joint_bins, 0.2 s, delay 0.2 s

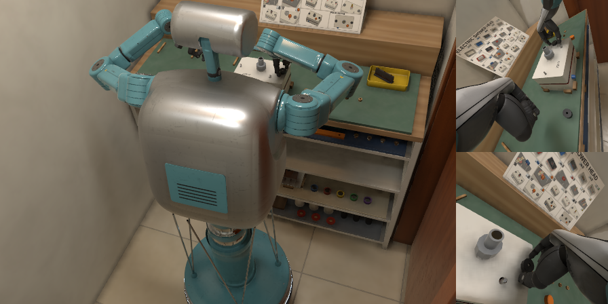R joints 81 21 -73 107 37 -108 90, 531 -76 931, 1 1 -100, 94 -33 0, 23, tips 15 21 125, 15 73 125, 7 44 74. L joints 61 58 -39 116 76 -76 5, 497 235 964, 0 0 -100, -74 67 0, 0, tips 21 -44 80, 17 -48 125, 7 -43 75. Torso joints 250. Base. Camera -765 -413 1984, 60 29 -74, 32 -94 -10

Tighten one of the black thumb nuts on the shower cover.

127 147 131 129 150 177 60 61 128 128 128 128 128 128 128 128 128 127 128 128 127 128 129 127 0 128 128 128 128 128 128 128 128 128 129 128 128 128
